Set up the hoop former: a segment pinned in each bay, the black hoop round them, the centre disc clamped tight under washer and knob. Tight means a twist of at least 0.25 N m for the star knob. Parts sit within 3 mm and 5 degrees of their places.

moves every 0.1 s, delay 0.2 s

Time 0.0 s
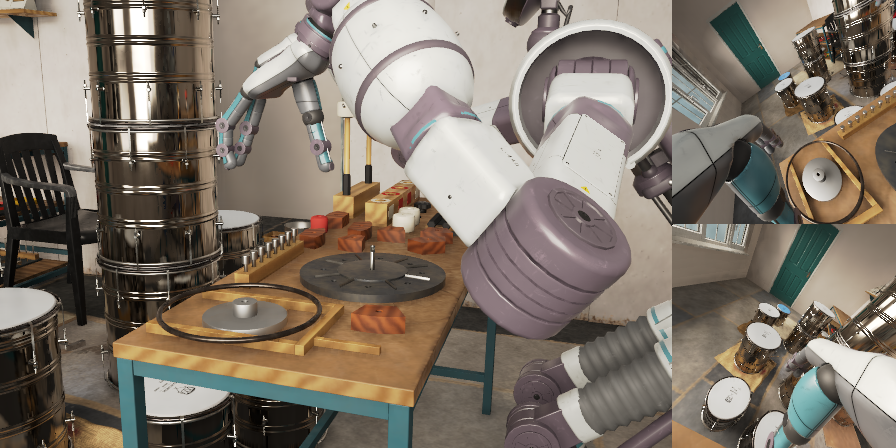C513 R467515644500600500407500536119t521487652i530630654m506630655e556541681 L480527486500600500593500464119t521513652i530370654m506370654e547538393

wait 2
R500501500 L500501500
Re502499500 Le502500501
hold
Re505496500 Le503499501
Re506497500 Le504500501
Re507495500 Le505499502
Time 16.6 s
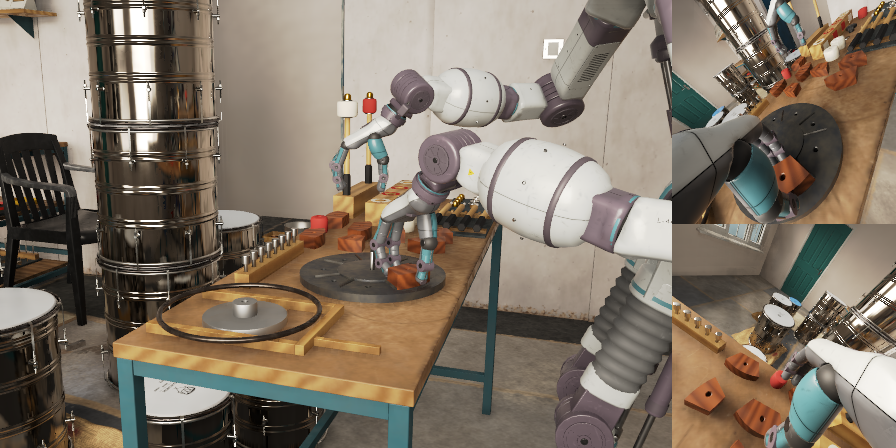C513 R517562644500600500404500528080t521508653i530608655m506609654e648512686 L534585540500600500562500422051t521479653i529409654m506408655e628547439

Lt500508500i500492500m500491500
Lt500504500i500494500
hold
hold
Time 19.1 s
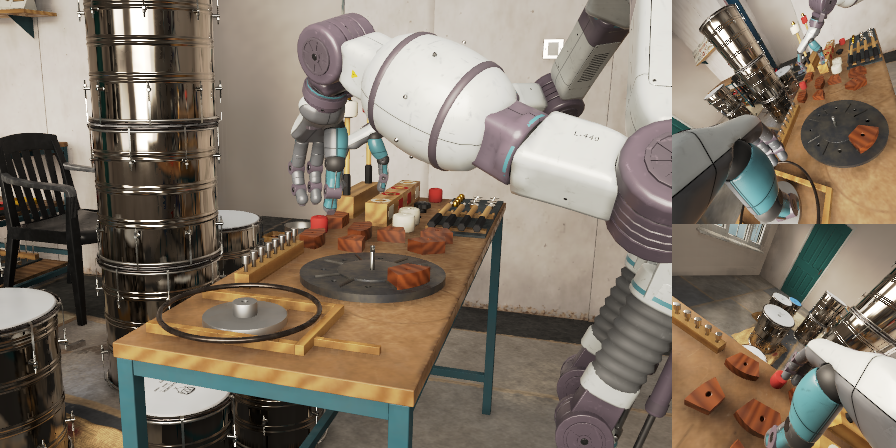C513 R517562644500600500404500528080t521508653i530608655m506609654e648512686 L493544501500600500538500407056t522479653i529404654m506402654e584526412

L482498486500503500500t500499500i500502500
L488499492t500498500i500502500
Lt500503500i500499500m499502500
Lt500502500
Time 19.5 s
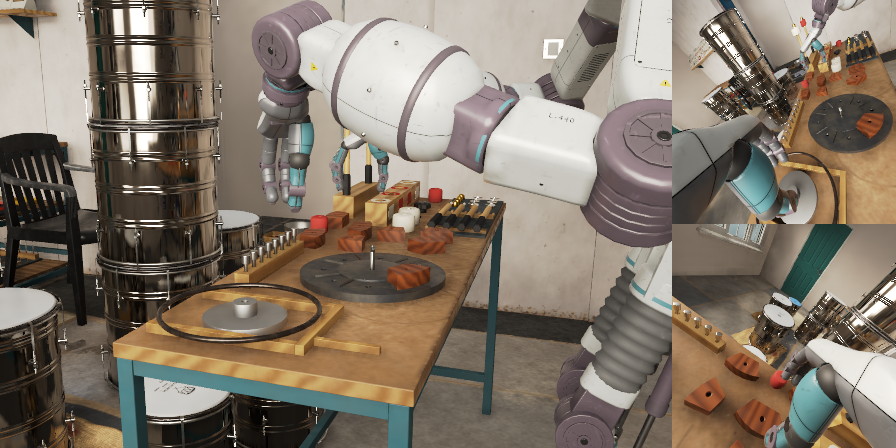C513 R517562644500600500404500528080t521508653i530608655m506609654e648512686 L482542493500600501533500406048t522474653i529408654m506404654e577521410

L500500500
Lm500501500
R500502500t500502500
R500507501500499500500t500506500i500497500m500498500
R500513501t500502500i500499500m500499500
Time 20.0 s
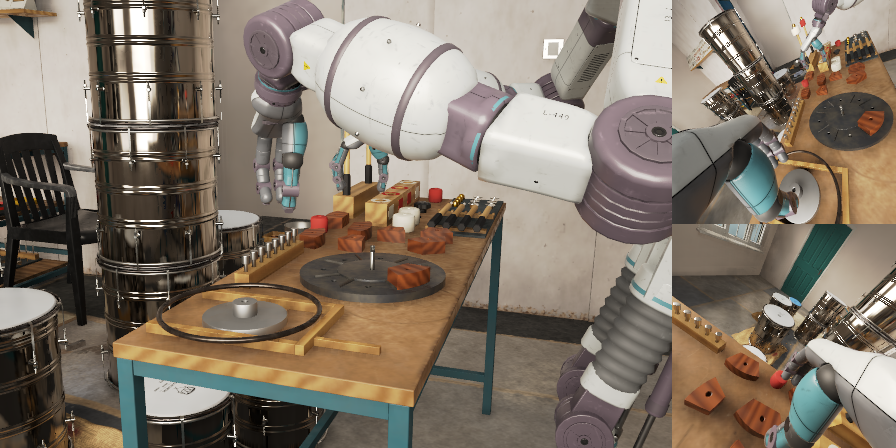C513 R517562644500600500404500528080t521508653i530608655m506609654e648512686 L480542492500600500533500405050t521477653i529407654m505406654e576521410

R499519502500498500500t500503500i500496500m500495500
R499523502t500503500i500496500m500495500
R499527502500498500500i500496500m500495500
R500530501t500503500i500499500m500499500
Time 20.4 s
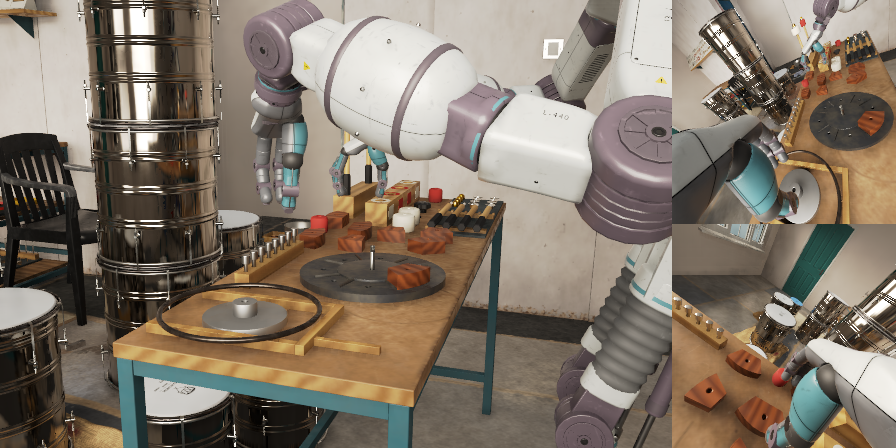C513 R517566645500600500404500527075t521511653i530606655m506607655e648513685 L480542492500600500533500405050t521477653i529407654m506407654e576521410

R500531501t500510500i500494500m500497500
R500529501t499500500i500499500m500499500
R500525501t500507500i500494500m500496500
R500520500t500496500i500501500m500499500
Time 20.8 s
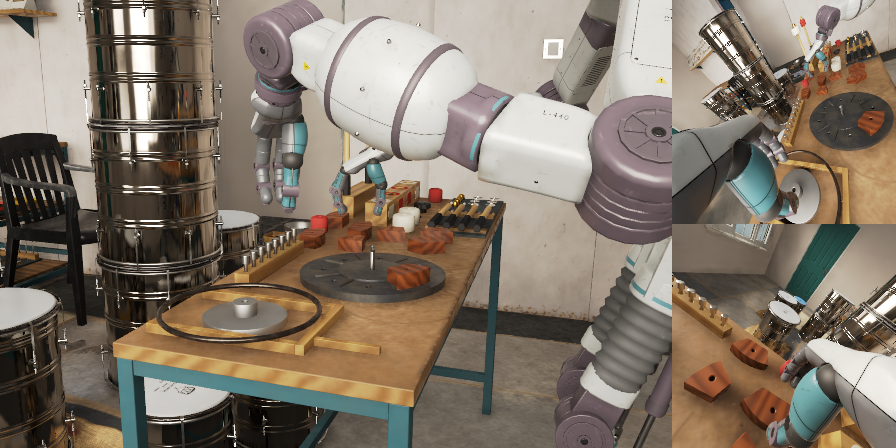C513 R517578645501600500403501525066t522516653i530602655m506603655e649517683 L480542492500600500533500405050t521477653i529407654m506407654e576521410

R500515500
R500510500
hold
hold
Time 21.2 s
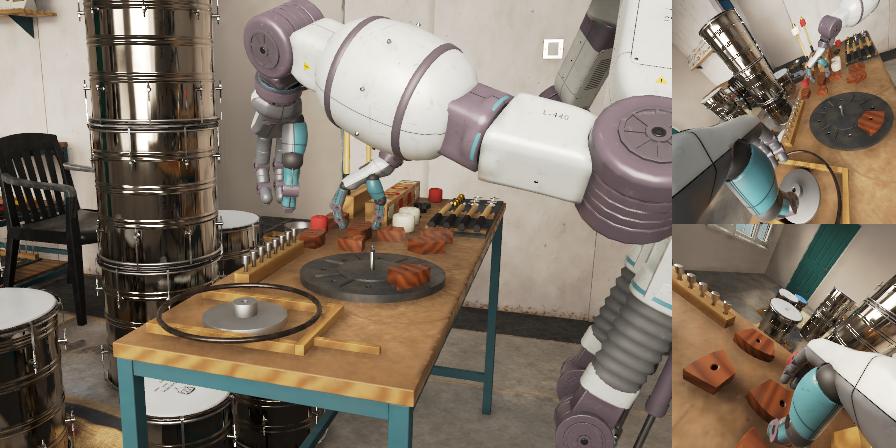C513 R517587646500600500403500525062t521517653i530599655m506600655e650520680 L480542492500600500533500405050t521477653i529407654m506407654e576521410

hold
Rt500504500i500497500m500496500
Rt500507500i500493500m500493500
Rt500511500i500490500m500490500
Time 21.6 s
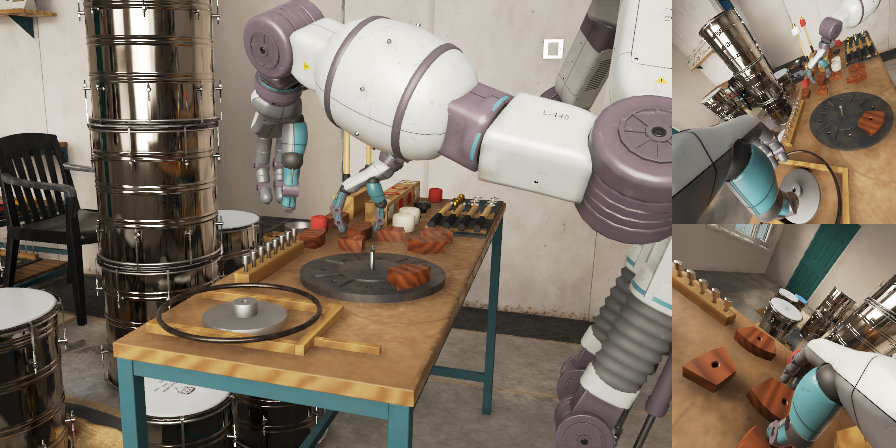C513 R517588646500600500403500525064t521515653i530600655m506600655e650520680 L480542492500600500533500405050t521477653i529407654m506407654e576521410

Rt500509500i500495500m500495500
Rt500497500i500495500m500495500
Rt500503499m500498499
Rt501512498i500491498m500495498
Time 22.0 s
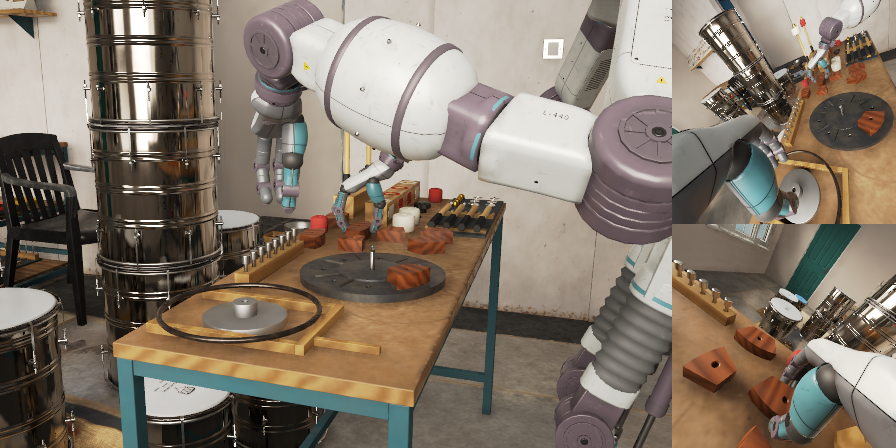C513 R517588645500600500403500525049t521523654i530593655m506592655e650520679 L480542492500600500533500405050t521477653i529407654m506407654e576521410

Rt502524496i500488497m500495498
Rt502524495i500487497m500494498
Rt502525495i500485497m500492498
Rm500491498
hold
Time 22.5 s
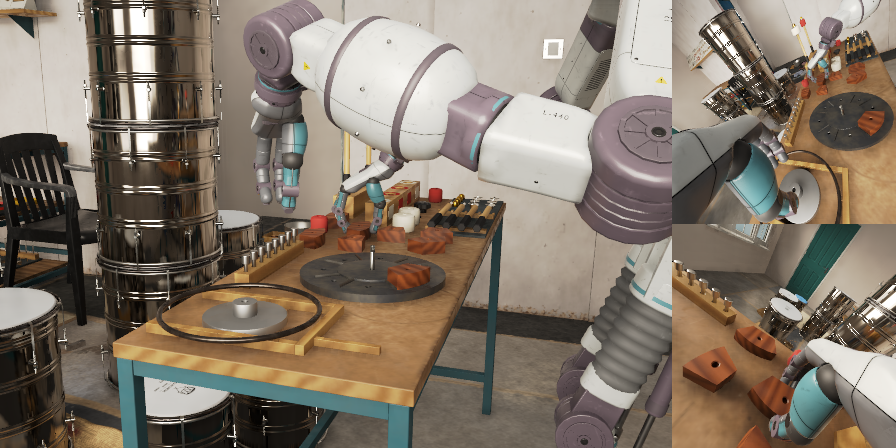C513 R517588646500600500403500525047t522524653i530590654m506591654e650520679 L480542492500600500533500405050t521477653i529407654m506407654e576521410

hold
R500494500e499495504
R500487500
R500477500500499500500
R500472498500498500500
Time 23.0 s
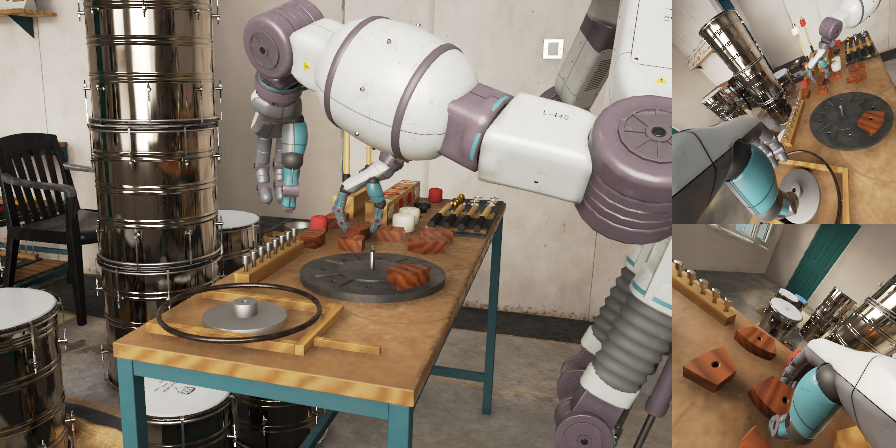C513 R517588645500600500403500525046t522524653i530590654m506591654e650520680 L480542492500600500533500405050t521477653i529407654m506407654e576521410

R498471492500491500500
R497477486499485500500
R496484484499482500500
R495489483500481500500
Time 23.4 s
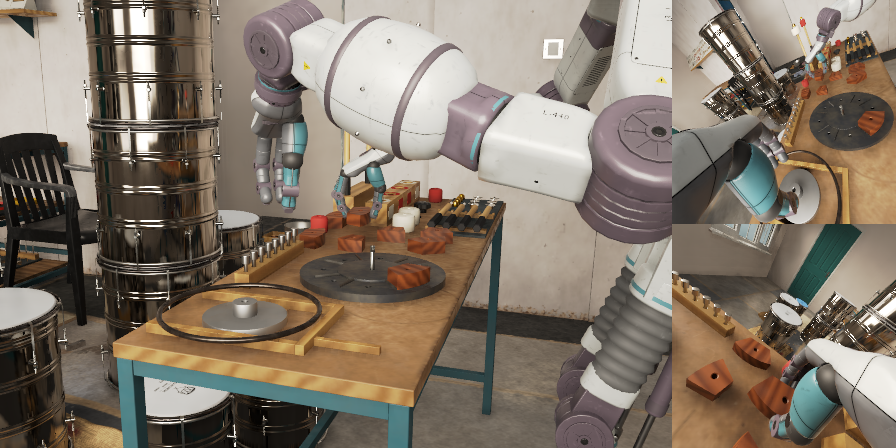C513 R517577644500600500402500520046t522524653i530590654m506591654e649515683 L480542492500600500533500405050t521477653i529407654m506407654e576521410

R495492483500480500500
R495494483499480500500
R495497483499481499500
R495499483499481499500
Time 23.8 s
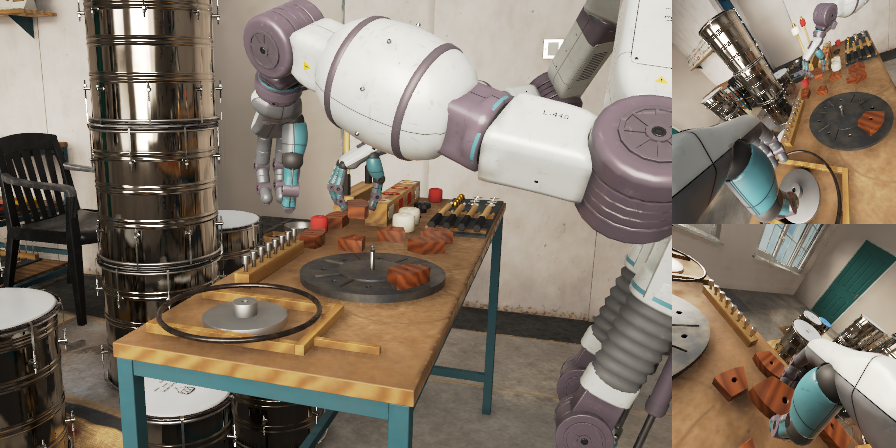C513 R515572637500600501400500493046t522524653i530590654m506591654e645510687 L480542492500600500533500405050t521477653i529407654m506407654e576521410

R495500483499481500500
R495500483499481500500
R495500483499481500500
R495499482499480500500e481493502
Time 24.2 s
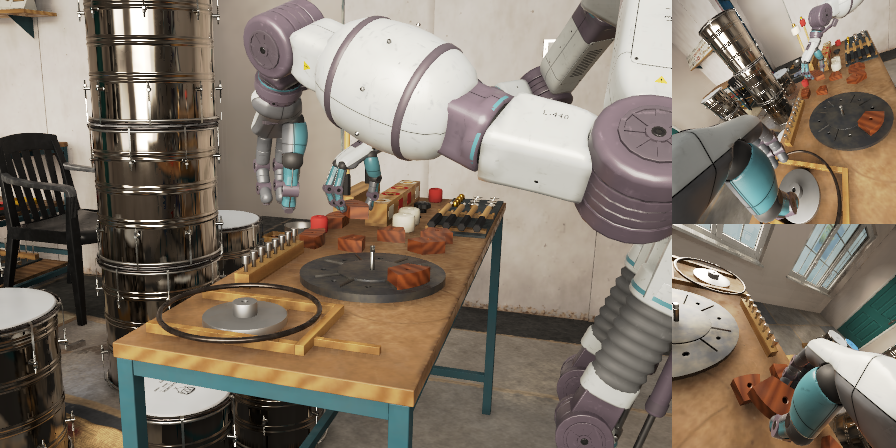C513 R513571630500600500406500466046t522524653i530590654m506591654e640507689 L480542492500600500533500405050t521477653i529407654m506407654e576520410

R495499483500481500500e480494501
R495499483500481500500
R495500483499481500500
R495499483499481500500
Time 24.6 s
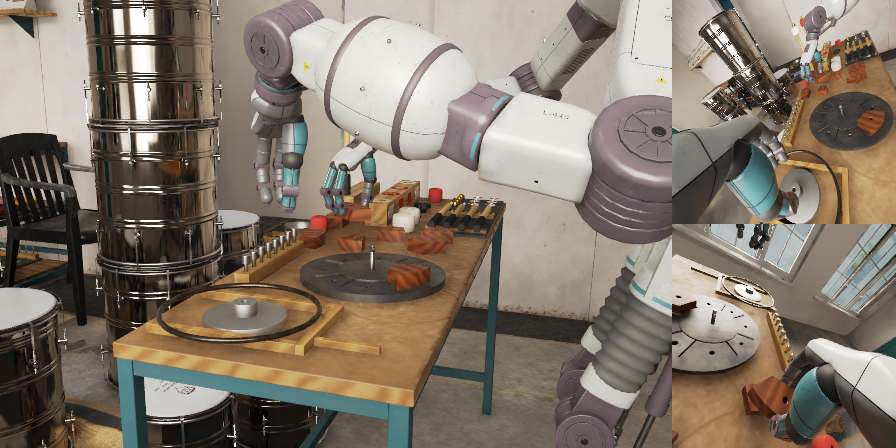C513 R511571623500600500419500442046t522524653i530590654m506591654e632505689 L480542492500600500533500405050t521477653i529407654m506407654e576521410

R495500482500481499500
R495499482500481499500
R495500482500481499500
R495500483500481500500
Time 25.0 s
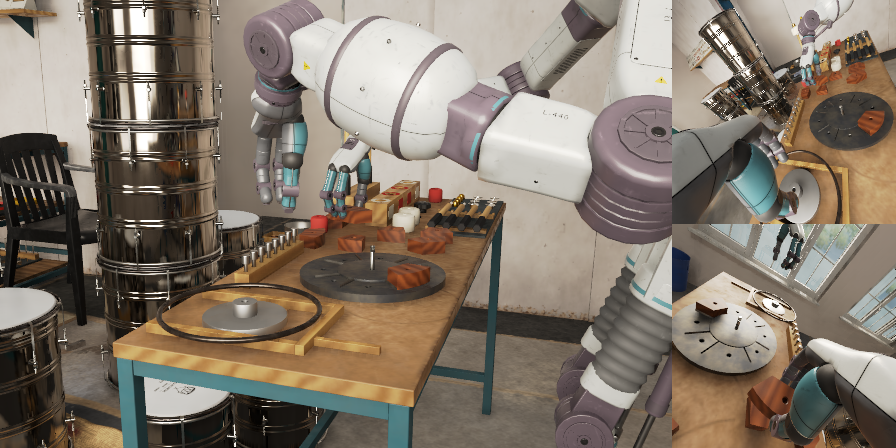C513 R509571617499600500435500424046t522524653i530590654m506591654e623505687 L480542492500600500533500405050t521477653i529407654m506407654e576521410

R495499483500481500500
R496499483500481500500
R496500482500481499500
R495500482500481499500
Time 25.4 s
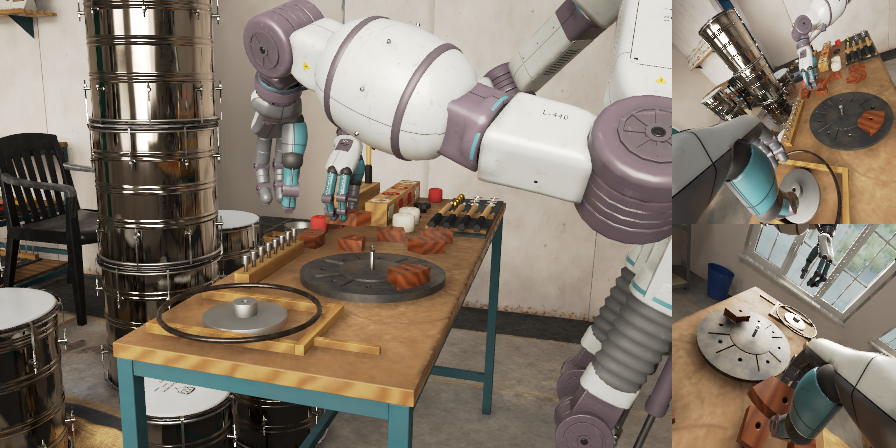C513 R507571608499600500462500408046t522524653i530590654m506591654e614506683 L480542492500600500533500405050t521477653i529407654m506407654e576521410

R495499482500481499500
R495499483500481500500e473498487
R496500483500481500500e473497486
R495500483500481500500
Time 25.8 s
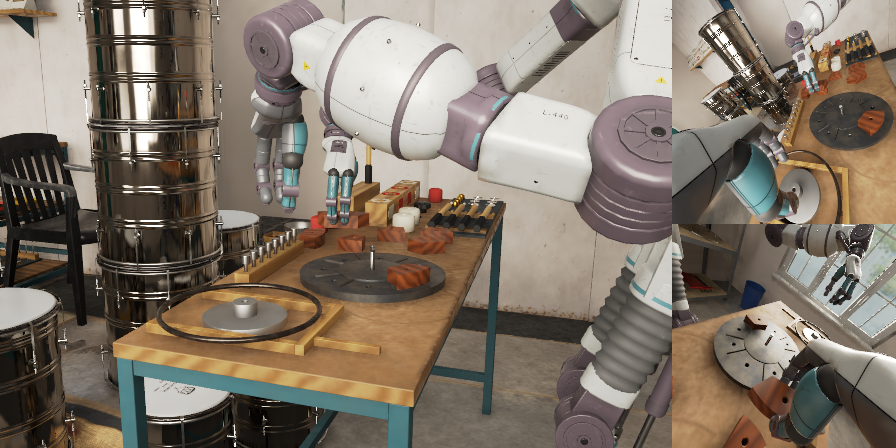C513 R505571601500600500489500401046t522524653i530590654m506591654e603507678 L480542492500600500533500405050t521477653i529407654m506407654e576521410

R495499483500481499500
R495500483500482499500t501524495
R495499483500482500500
R496500482501481500500
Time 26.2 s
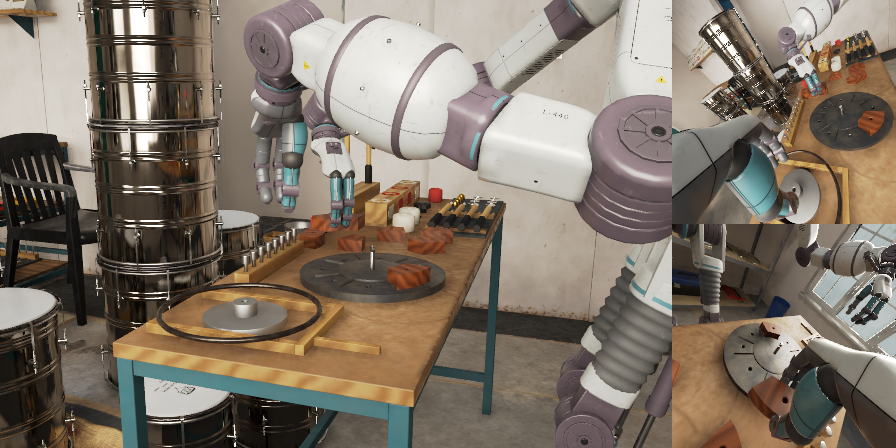C513 R503571594500600500516500401046t522524653i530590654m506591654e592506671 L480542492500600500533500405050t521477653i529407654m506407654e576521410

R495499482501481500500
R495499482501481499500
R496500483500481499500
R495499482500481500500
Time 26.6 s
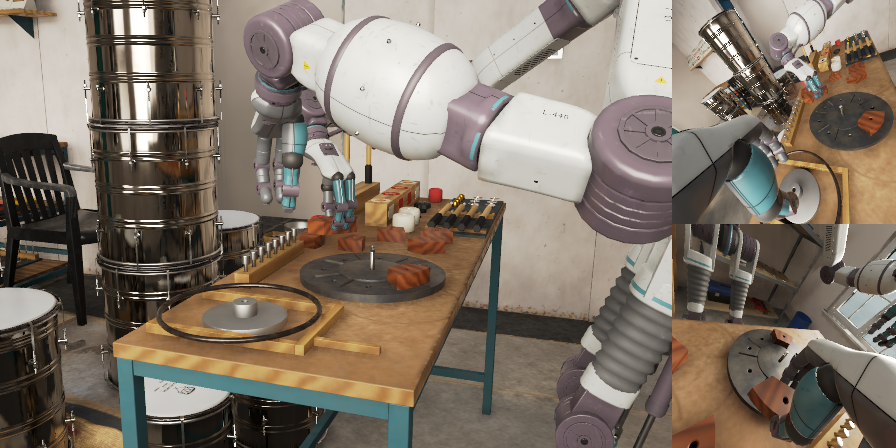C513 R501571587500600500542500409046t521524653i530590654m506591654e582506663 L480542492500600500533500405050t521477653i529407654m506407654e576521410

R496500482500481500500e475493478
R495500482501481500500
R494499483501481500500
R495500482501481500500
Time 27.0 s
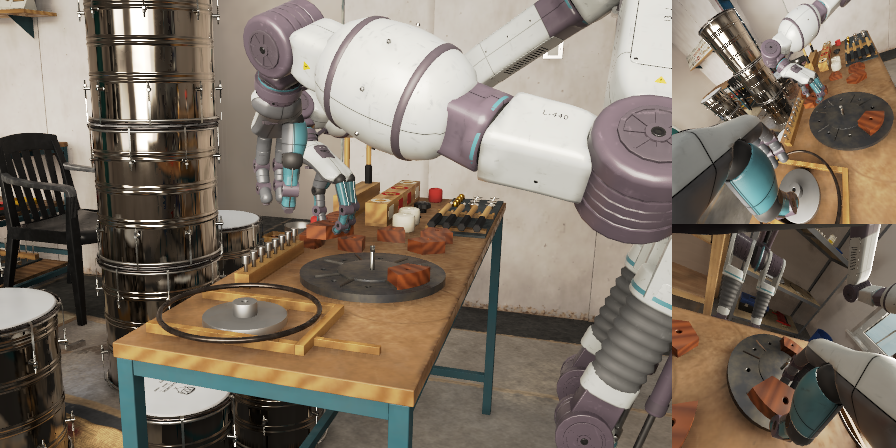C513 R500572580500600499565499424046t521524653i530590654m506591654e572504654 L480542492500600500533500405050t521477653i529407654m506407654e576521410

R495499482500481500500
R496500482500481500500
R495501482501481500500
R495503482501481500500
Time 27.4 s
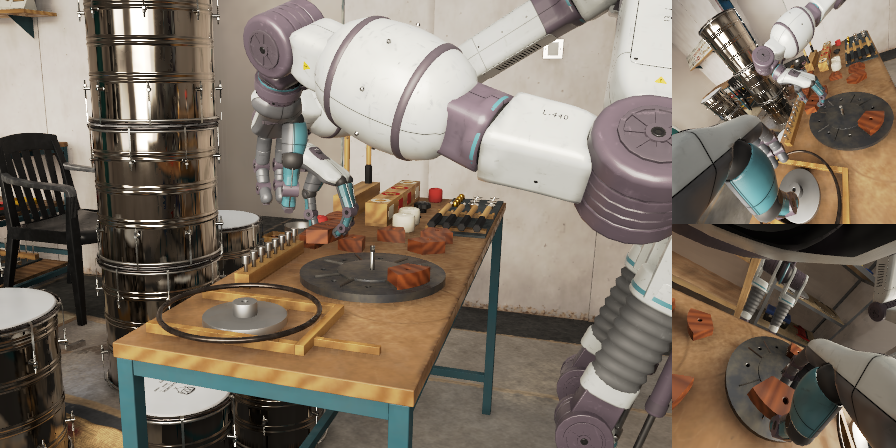C513 R497571572500600499584500445046t521524653i530590654m506591654e562502644 L480542492500600500533500405050t521477653i529407654m506407654e576521410

R495506482500481500500e482491473
R496509483500482500500e482487475
R496513486501485501500e484486478
R498517490501489501500e489493481
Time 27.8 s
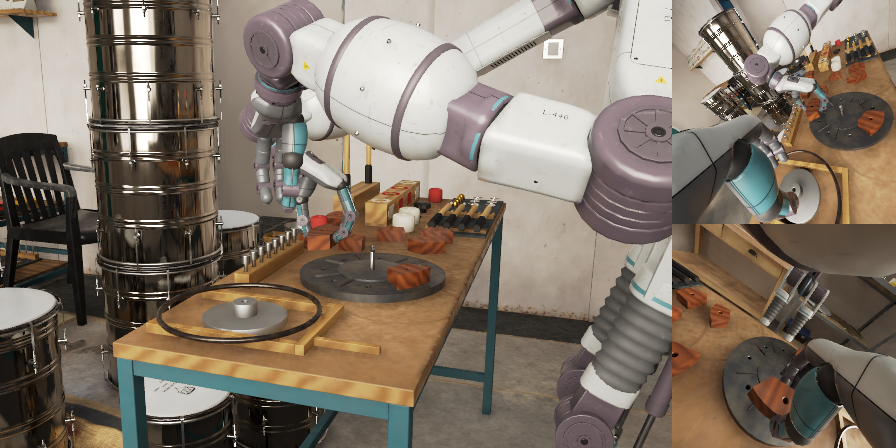C513 R495573565501600499595499470046t521524653i530590654m506591654e555499632 L480542492500600500533500405050t521477653i529407654m506407654e576521410

R499518496500494500500
R500514499500498500500
R500508501
hold
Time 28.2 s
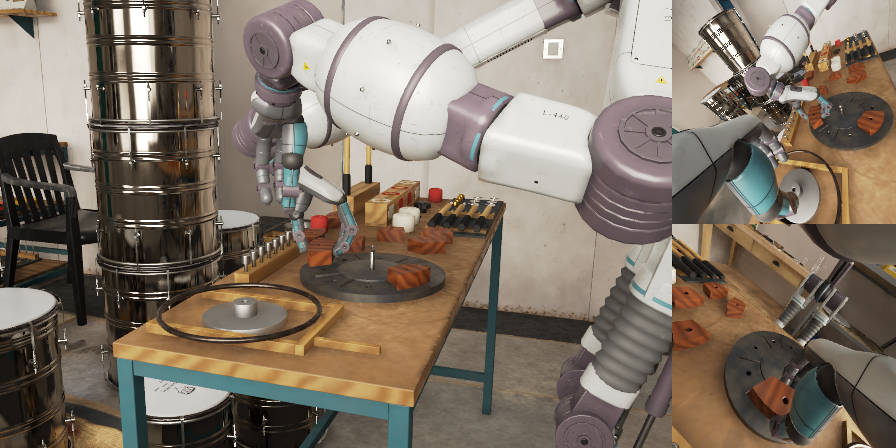C513 R494580561500600500599500486046t521524653i530590654m506591654e550496624 L480542492500600500533500405050t521477653i529407654m506407654e576521410

hold
hold
R501502500
R502504500
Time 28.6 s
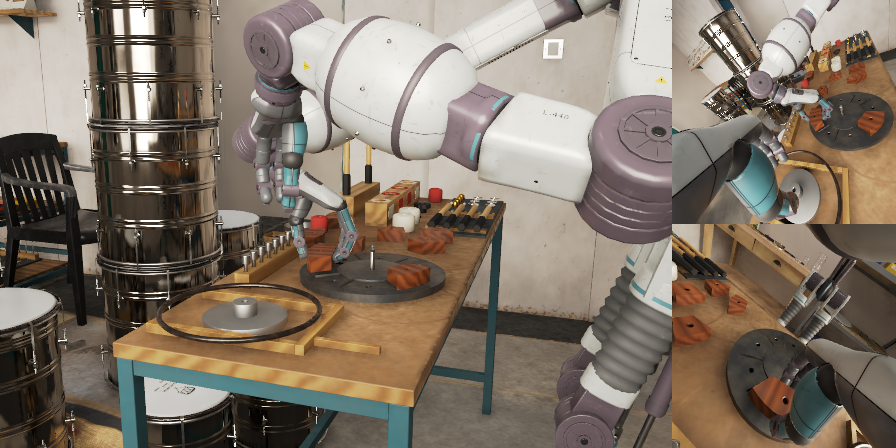C513 R494582561500600500599500486046t521524653i530590654m506591654e550497624 L480542492500600500533500405050t521477653i529407654m506407654e576521410

R502505500
R501505500
R500504500
R501503500
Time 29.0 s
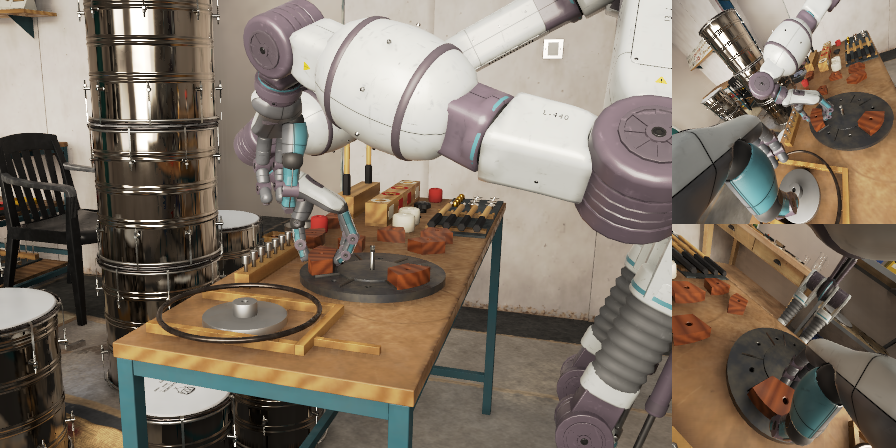C513 R495583561500600500599500486046t521524653i530590654m506591654e551498624 L480542492500600500533500405050t521477653i529407654m506407654e576521410

hold
R502500500
R503500499
R503500499
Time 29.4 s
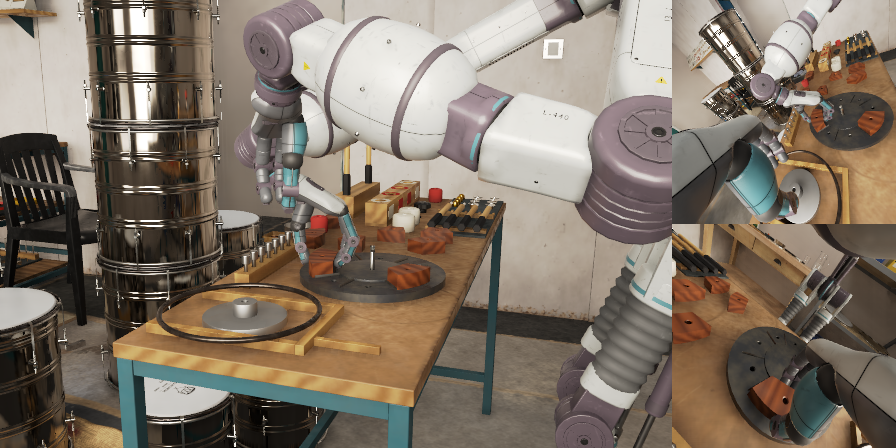C513 R495584561500600500599500486046t521524653i530590654m506591654e551498623 L480542492500600500533500405050t521477653i529407654m506407654e576521410

hold
hold
Rt501518497i499489498m500494499
Rt500506499i500496499m500498499
Rt500499500i500501500m500501500
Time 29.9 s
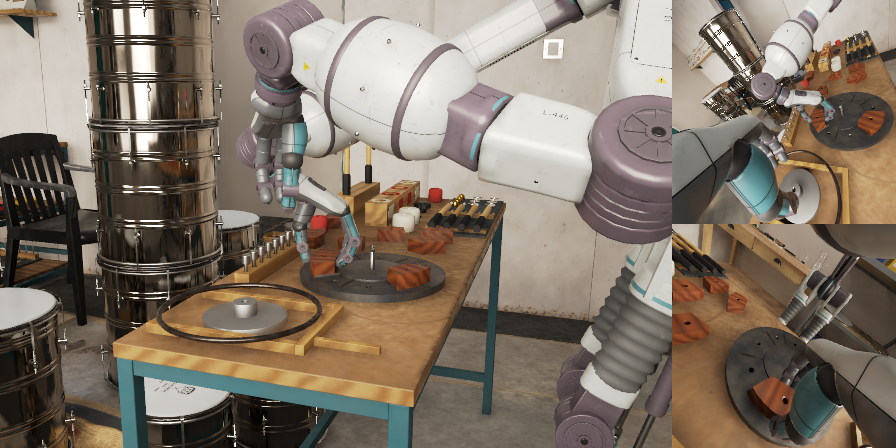C513 R496584561500600500599500486048t522523653i530591654m506591654e551499624 L480542492500600500533500405050t521477653i529407654m506407654e576521410

hold
Ri500501500m500501500
Rt499500500i500501500m500501500
Rt500498500i500503500m500503500
Rt500494500i500507500m500507500
Rt500490500i500509500m500509500
Rt500494500
Ri500504500
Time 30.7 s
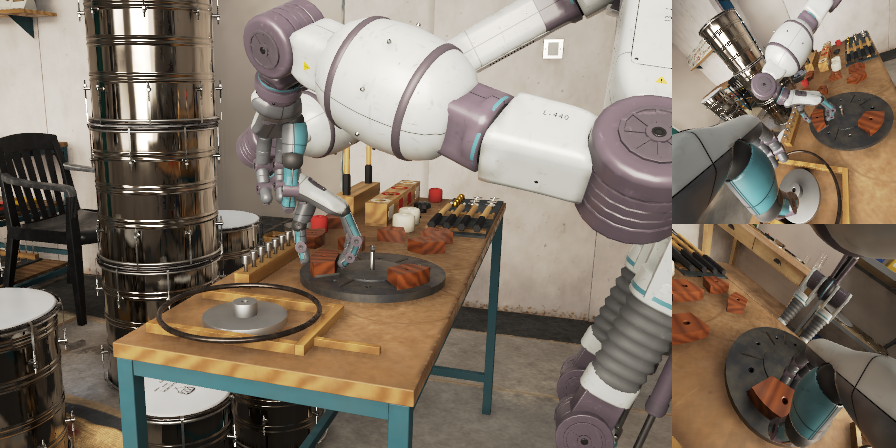C513 R496584561500600500599500486058t522518653i530596655m506597654e551499624 L480542492500600500533500405050t521477653i529407654m506407654e576521410

hold
hold
R500494500t500501500
R500487501
R500478503
